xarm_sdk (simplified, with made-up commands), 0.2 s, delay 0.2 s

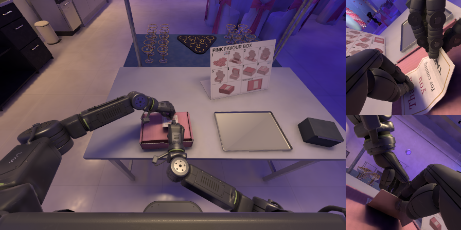R 450 11 900, 76 13 -64, 65 -10 75, 0, tips 12 36 103, 18 42 106, 4 44 105, -10 35 100, -23 40 91. L 523 13 868, 6 -21 -98, -26 94 -22, 0, tips 12 -41 102, 18 -40 105, 4 -41 104, -10 -42 102, -23 -44 92. Base. Head 0 53. Camera 126 1 1416, 60 0 -80, 0 -100 0
right.set_servo_cartesian([449.9, 10.5, 900.4, 130.6, -9.1, 92.1])
right.set_gripper_position(0)
right.move_thumb(12.3, 36.2, 103.3)
right.move_index(17.6, 42.4, 105.6)
right.move_middle(4.2, 44.4, 105.4)
right.move_ring(-10.1, 35.1, 100.1)
right.move_little(-22.7, 39.8, 91.4)
left.set_servo_cartesian([522.9, 13.3, 867.8, -167.4, 0.3, -164.6])
left.set_gripper_position(0)
left.move_thumb(11.7, -41.3, 102.0)
left.move_index(18.3, -40.3, 104.9)
left.move_middle(4.2, -40.7, 103.8)
left.move_ring(-10.2, -42.2, 102.4)
left.move_little(-23.5, -43.9, 91.8)
base.move(0.0, 0.0, 0.0)
head.move(0.0, 52.9)

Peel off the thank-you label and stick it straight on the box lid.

right.set_servo_cartesian([449.8, 10.4, 900.7, 130.7, -9.1, 92.0])
right.move_thumb(12.4, 33.2, 103.1)
right.move_index(17.6, 45.0, 105.8)
right.move_middle(4.2, 47.2, 105.1)
right.move_ring(-10.1, 37.7, 100.1)
right.move_little(-22.6, 42.4, 91.3)
left.set_servo_cartesian([522.7, 13.8, 863.3, -167.7, 0.1, -164.6])
left.move_thumb(17.2, -64.7, 87.0)
left.move_index(16.0, -24.5, 96.3)
left.move_middle(4.0, -33.0, 99.9)
left.move_ring(-10.2, -42.8, 102.4)
left.move_little(-23.4, -43.9, 91.8)
base.move(-0.1, 0.0, 0.0)
